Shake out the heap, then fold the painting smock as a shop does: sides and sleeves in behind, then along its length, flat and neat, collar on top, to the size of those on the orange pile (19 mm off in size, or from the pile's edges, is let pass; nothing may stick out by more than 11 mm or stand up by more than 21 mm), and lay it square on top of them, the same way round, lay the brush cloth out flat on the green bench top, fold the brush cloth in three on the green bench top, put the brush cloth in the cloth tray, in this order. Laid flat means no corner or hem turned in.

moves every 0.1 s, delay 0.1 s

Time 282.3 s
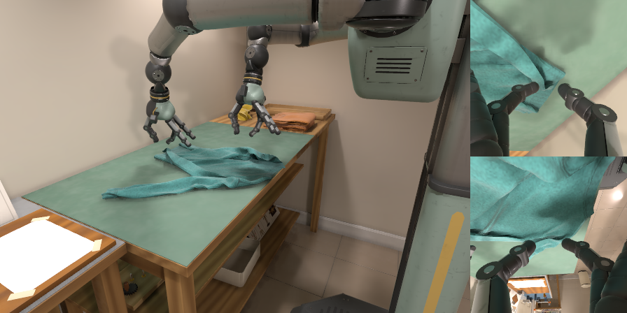C521 R508564470483594470587500451035t500473645i523603629m500526646r477602629e567491546 L437574484490597521401489507025t500522645i523402633m500479647r477397629e478481406

L495484469499495496500
L498489481499497498500i500496497
L500496493
hold
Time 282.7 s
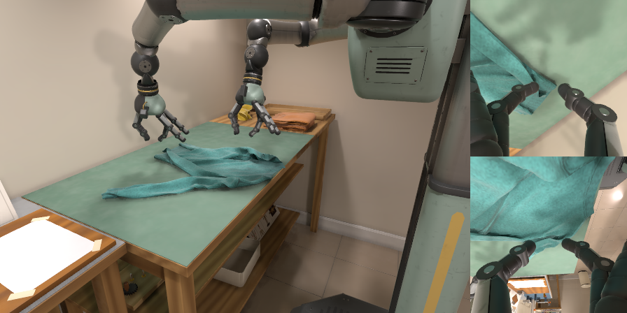C521 R508564470483594470587500451035t500473645i523603629m500526646r477602629e567491546 L434568472494598519400494500025t500522645i523401632m500479647r477397629e475478396

Li500499499
hold
hold
L501499500
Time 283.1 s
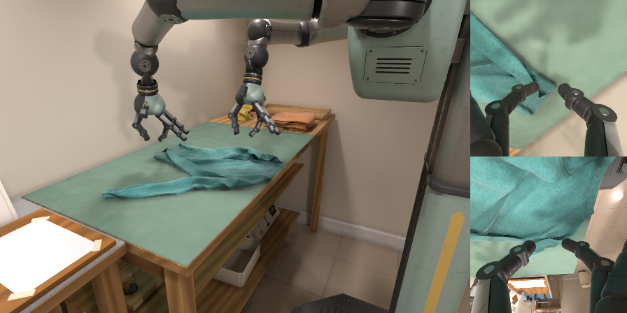C521 R508564470483594470587500451035t500473645i523603629m500526646r477602629e567491546 L434568472494598518400494500025t500522645i523397629m500479647r477397629e475478396

hold
L501500500
hold
hold
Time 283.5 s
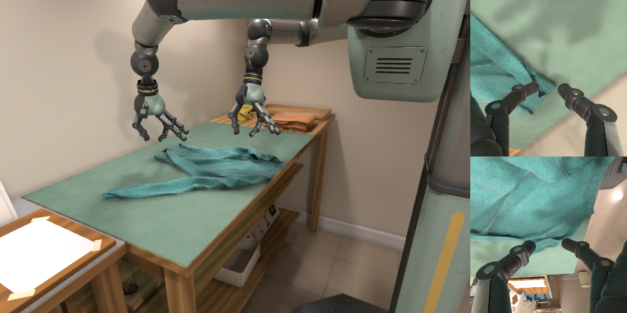C521 R508564470483594470587500451035t500473645i523603629m500526646r477602629e567491546 L434568472494598518400494500025t500522645i523398629m500479647r477397629e475478396

hold
R494503488502498500500 L495500484500499499500t500504500m500497500
R488507476503497499500 L489502469500497499500m500496500
R484508471504497499500 L486504462500497499500
R483508471504496499500e468492471 L487504463500497498500
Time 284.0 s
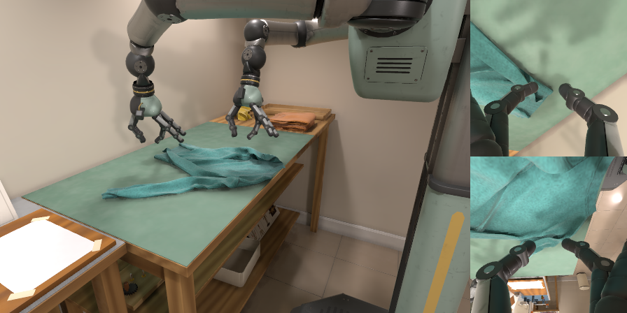C521 R505566466484595472589501454035t500473645i523603629m500526646r477602629e561491542 L432568466495598518400495498029t500524645i523398629m500477647r477397629e473478391

R485507473504496499500e469485470 L488504465500497498500
R487507475504497500500 L489504468500497499500
R487507475504497500500 L490504468500497499500
R485507473504496500500 L488502467500497499500
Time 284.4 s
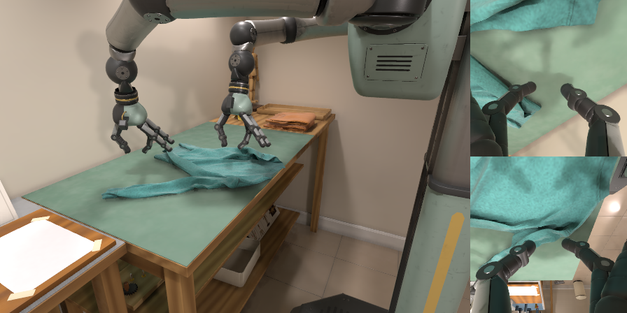C521 R498569454488596477591502459035t500473645i523603629m500526646r477602629e548488529 L425571450496598518400497493033t500526645i523398629m500475647r477397629e471478380

R485507473504496499500 L488503466500497499500
R486508474504497499500 L488504466500497499500
R486507475504497500500 L489504467499497499500
R487506476503496500500 L490503471499497499500
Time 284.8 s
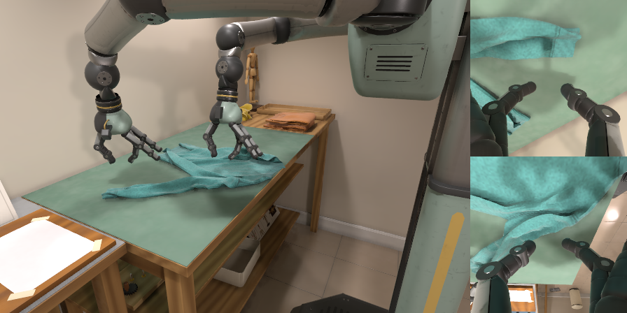C521 R490573442490598482593503464035t500473645i523603629m500526646r477602629e537488513 L419573435497598518401499489033t500526645i523398629m500475647r477397629e471479371

R493503486 L495501483
R499501497 L500500495
hold
hold
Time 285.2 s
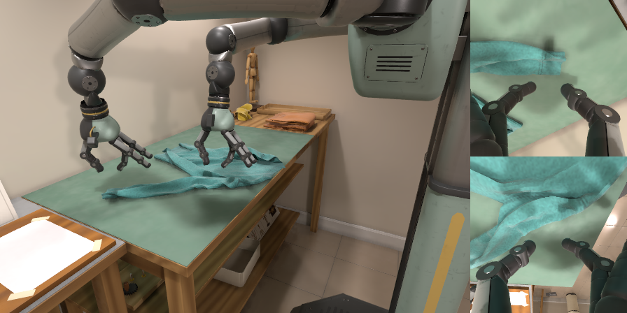C521 R486575435492598485594503467035t500473645i523603629m500526646r477602629e533488504 L416574427498598518401500486033t500526645i523398629m500475647r477397629e471480367

R502499500
hold
R502499499
hold
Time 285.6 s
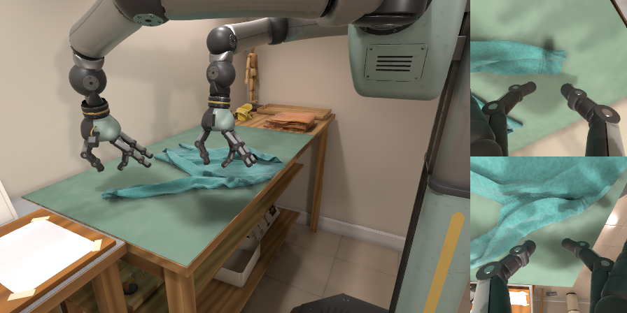C521 R487575436491598485594503467035t500473645i523603629m500526646r477602629e534488505 L416574427498598517401500486033t500526645i523398629m500475647r477397629e471480367

R502499500
hold
hold
hold
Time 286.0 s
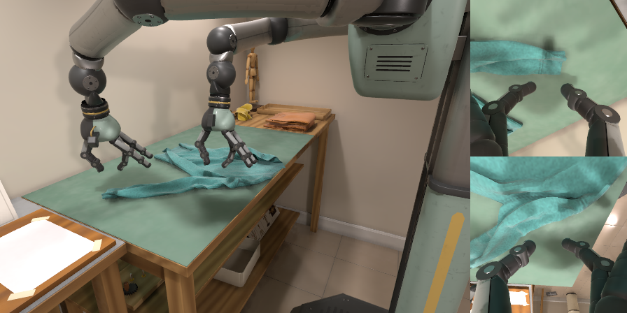C521 R487575435491598485594503467035t500473645i523603629m500526646r477602629e533488504 L416574427498598517401500486033t500526645i523398629m500475647r477397629e471480367

R501507502502495499500 L502507496500501500500
R500514504503489499500 L502515493500502500500
R498517504502487498500 L502518491500503500500
R498517506502487498500 L503517492500503500500
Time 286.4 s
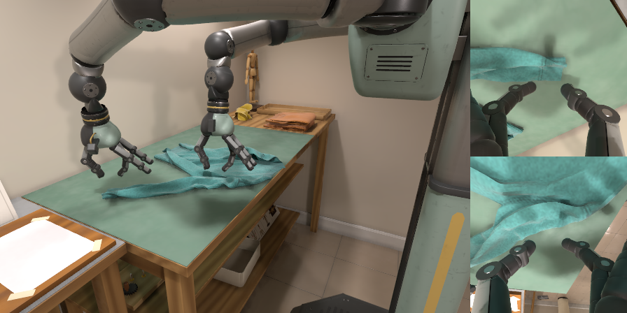C521 R486580436494599486597503478035t500473645i523603629m500526646r477602629e533489502 L416579425498598517401500488033t500526645i523398629m500475647r477397629e471482367

R500517506503487499500 L504518492500503500500
R501516505503488499500 L503516492500503501500
R501514503501493499500 L503513495
R501512501 L502511499
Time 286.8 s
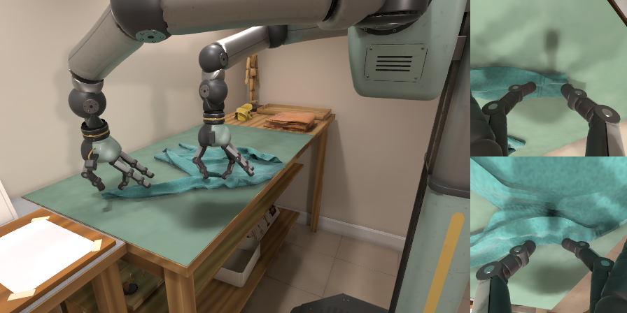C521 R485587438499599489600500496035t500473645i523603629m500526646r477602629e532490498 L417587422499598517400500493033t500526645i523398629m500475647r477397629e471486365

R501512501 L501511500
R501511501 L502510500
L502505500
R502501500
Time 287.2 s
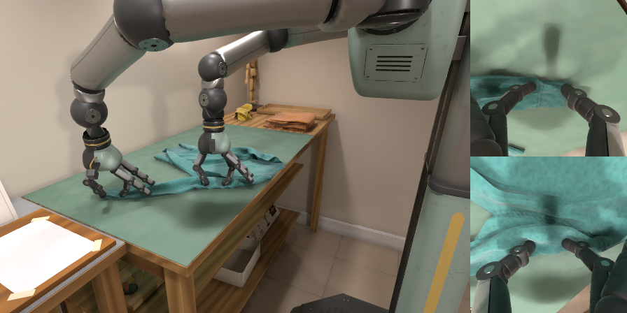C521 R485592439499599489600500496035t500473645i523603629m500526646r477602629e532493497 L417592422499598517400500493033t500526645i523398629m500476646r477397629e471489366

hold
Rm500500501
Rt500501500 Lt500498500m500501500
Rt500504500m500496500 Lt500495500m500504500
hold
Rt500504500m500496500 Lt500495500m500504500
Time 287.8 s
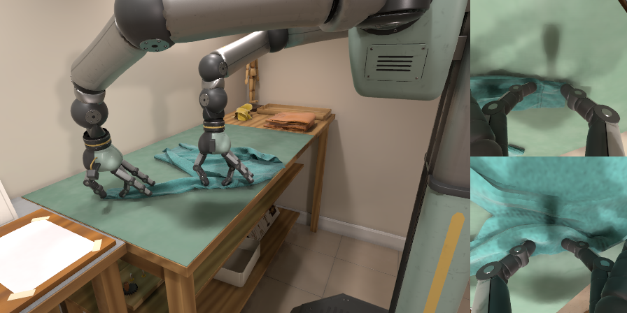C521 R485592439499599489600500496034t500474645i523603629m500525646r477602629e532494497 L417592422499598517400500493030t500525645i523398629m500477646r477397629e471489366

Rt500504500m500496500 Lt500495500m500504500
Rt500504500m500496500 Lt500495500m500504500
Rt500504500m500496500 Lt500495500m500504500
Rt500504500m500496500 Lt500495500m500504500
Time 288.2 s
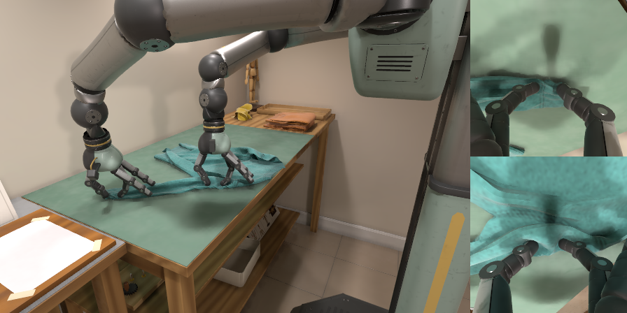C521 R485592438499599489600500496026t500478645i523603629m500521646r477602629e532494497 L417592422499598517400500493021t500519645i523398629m500481646r477397629e471489366

Rt500504500 Lt500495500m500504500
Rt500504500m500496500 Lt500495500m500504500
Rt500504500 Lt500495500m500504500
Rt500504500m500496500 Lt500495500m500504500
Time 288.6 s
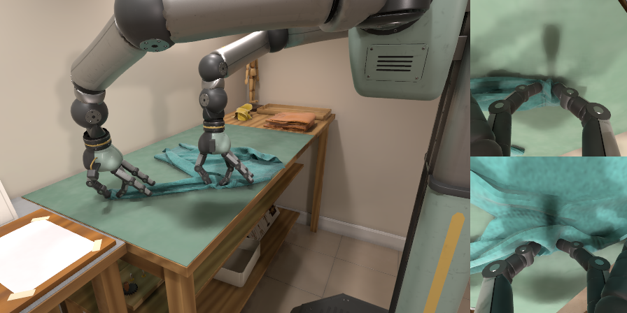C521 R485592438499599489600501496019t500481645i523603629m500517646r477602629e532494497 L417592422499598517400500493012t500514645i523398629m500484646r477397629e471489366

Rt500504500 Lt500495500m500504500
Rt500504500m500496500 L501500500t500495500m500505500
Rt500504500 Lt500495500m500505500
Rt500505500m500496500 Lt500495500m500505500
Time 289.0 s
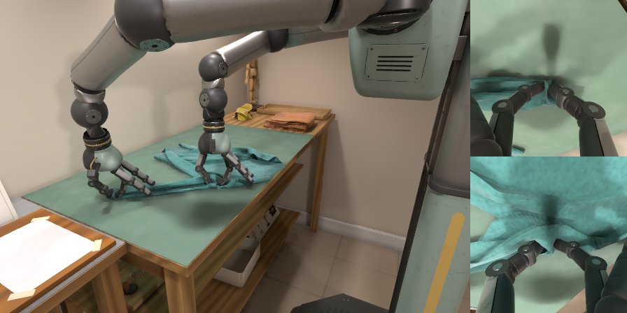C521 R485592438499599489600501496012t500484645i523603629m500514646r477602629e532494497 L417592422499598517400500493004t500509645i523398629m500487647r477397629e471489366

Rt500505500m500496500 Lt500494500m500506500
Rt500505500m500496500 Lt500498499m500503499
Rt500505500m500496500 Lt500487494i500503502m500520491r500502501
Rt500501500m500495500 Lt500477486i500506505m500535479r500505504
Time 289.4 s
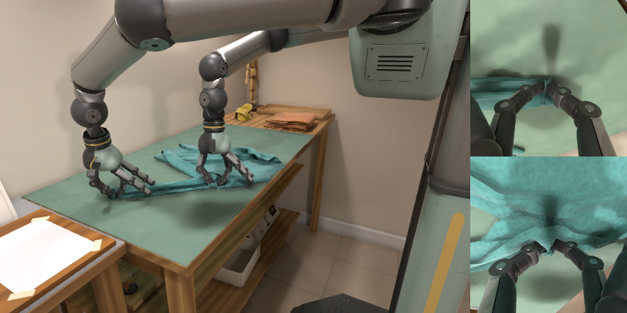C521 R485592438499599489600501496006t500487645i523603629m500511646r477602629e532494497 L417591422499598517400500493001t500507646i523398629m500488648r477397629e471489367

Rm500495500 Lt500470480i500506505m500544469r500506505
Rm500495500 Li500506505r500506505
Rm500494500 Li500506505r500506505
Rm500494499 Li500507505r500506505
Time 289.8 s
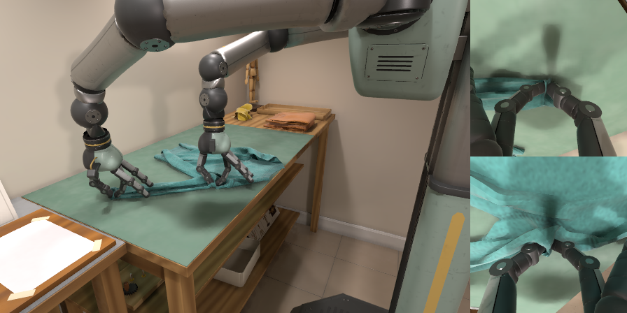C521 R485592438499599489600501496003t500487646i523603629m500507647r477602629e532493497 L417591422499598517400500493000t500506645i523405635m500489647r477404635e471489367

Rm500493499 Li500507504r500507505
R502500501t500510496i500499501m500487494r500499501 L502499501i500507504r500506504
R502497501t500521490i500496503m500472482r500495504 L503494502500501500500i500507504r500503502
R502493501499501500500t500531482i500493506m500460468r500494505 L504488503i500507504r500503502
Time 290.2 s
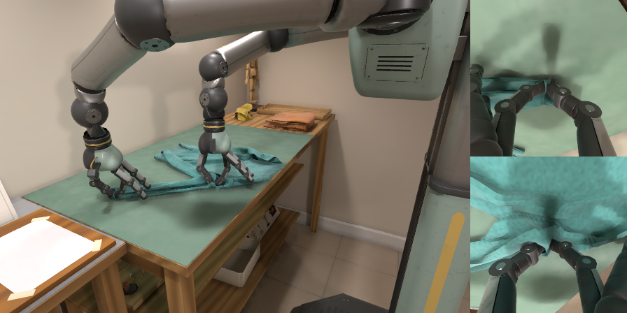C521 R486592438499599489600500496000t500487646i523602630m500505647r477602629e532493497 L417591422499598517400500493000t500506645i523413640m500489647r477411640e471489367

R502490500t500532481i500494505m500459467r500494505 L504485503500501500500i500507504r500503502
R503488500499501500500i500494505r500494505 L504484503
R503489500499501500500i500494505r500494505 L505486503500501500500i500503501r500501500e500491502
R502489501499501500500i500493505r500493505e500493503 L504486503
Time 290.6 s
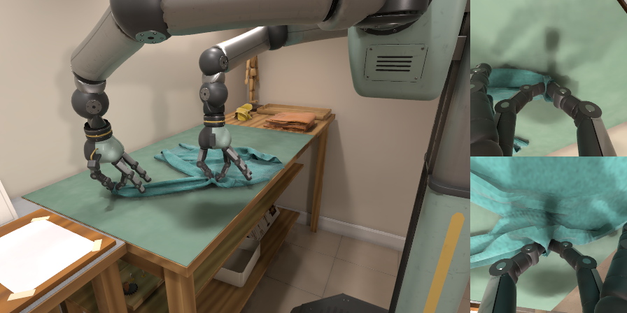C521 R486588438499599488600500495000t500487645i523595636m500505647r477595635e532492499 L418586423499598517400500494000t500506645i523420644m500489647r477414642e471486365

R501489502499501500500r500493504 L504486503500501500500i500502500r500501500
R502490501499501500500r500493504 L503487503500501500500r500504502
R503495500499501500500i500497502r500493504 L503493501r500505502
R501498501r500493504 L502497501500501500500r500505502
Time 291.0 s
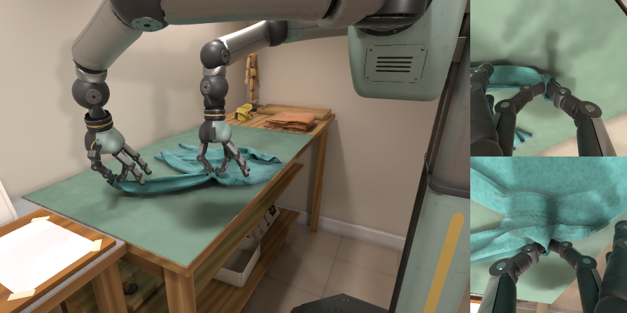C521 R486584439499599486600500493000t500487645i523589640m500505647r477587641e532489501 L419581424499598518400500496000t500506645i523422645m500489647r477416643e471482364

Rr500494503 Lr500504502
Lr500503501
Rr500497501
R502499500r500497501
R502499501 L502498501
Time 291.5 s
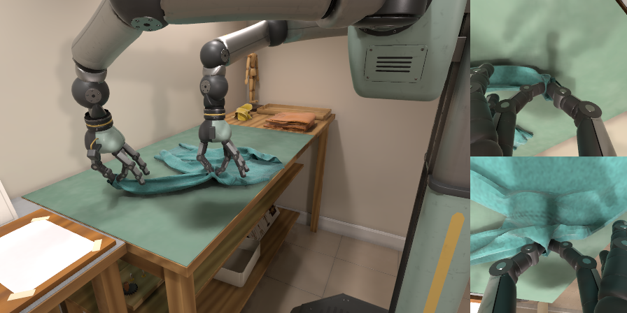C521 R486584439499599486600500493000t500487645i523587641m500505647r477579644e532489501 L419581424500598517400500496000t500506645i523422645m500489647r477422645e471482364

L502498502
hold
hold
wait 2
R503494502498502502500 L506487507498501502500
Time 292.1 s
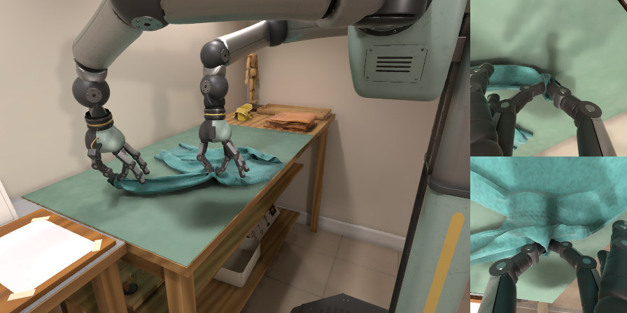C521 R486584439499599486600500493000t500487645i523587641m500505647r477578645e532489501 L419580425500598517400500496000t500506645i523422645m500489647r477422645e471482365

R505489504495503504500 L510475515497503504500
R507487506494504505500 L512470519496504505500
R507487506494504505500 L512471518496504504500
R506487505494504504500 L511472517496503504500
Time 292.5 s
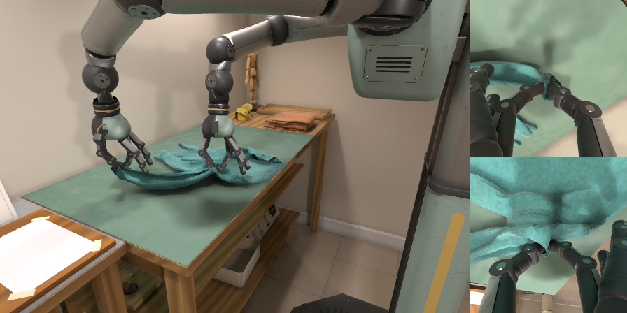C521 R487580440493598481599504489000t500487645i523587641m500505647r477578645e536489509 L422572430495599514400495500000t500506645i523422645m500489647r477422645e471477366

R505487504494504504500 L511473517496503504500
R505487505494504504500 L512472519496504504500
R506488505494504504500 L511474519496504504500
R507491507494504503500 L511481523496504504500e503485525
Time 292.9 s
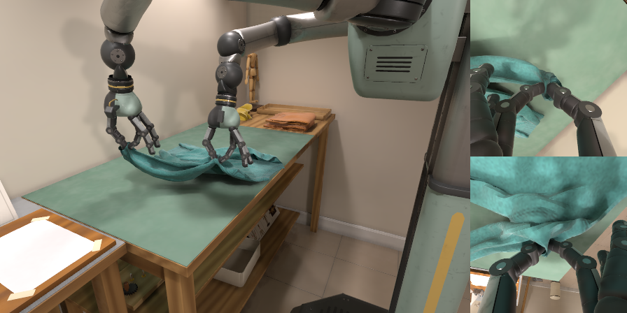C521 R489575442486595473598509482000t500487645i523587641m500504647r477578645e541489520 L426560437490599509401489506000t500506645i523422645m500489647r477422645e472470370

R508494509494504501500 L512488526497504503500e504484530
R507495510494504501500 L512492526497505503500
R506495510494504501500 L511492525496505504500
R506495510494504501500 L512492526496504504500
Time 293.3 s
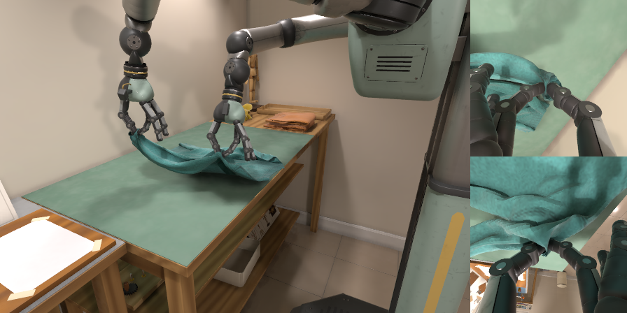C521 R491572445481592466596510475000t500487645i523587641m500504647r477578645e547491528 L431554448485599504402485513000t500506645i523422645m500490647r477422645e473463381

R506494509494504501500 L512491528497504504500
R506495509494504501500 L511491527497505503500e510492532
R507496509494504501500 L510491526497505503500e513487533
R507496509494504501500 L509490525497504504500
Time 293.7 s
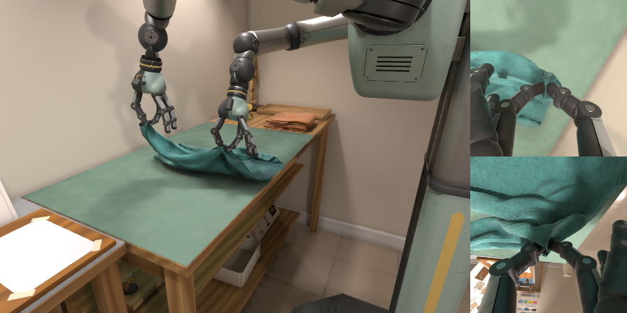C521 R493570449477588459594509468000t500487645i523587641m500504647r477578645e555494536 L435551460480598500404480521000t500506645i523422645m500490647r477422645e476460393

R506496509495504501500 L510491523497504504500
R504497505497503501500 L507494514
L503498503500501501500
hold
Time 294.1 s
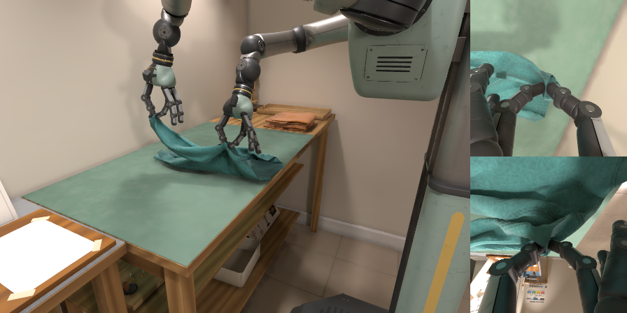C521 R496569453474585454592508462000t500487645i523587641m500504647r477578645e562496542 L439548469475597498406477527000t500506645i523422645m500490647r477422645e481457404

hold
R501499499
hold
hold
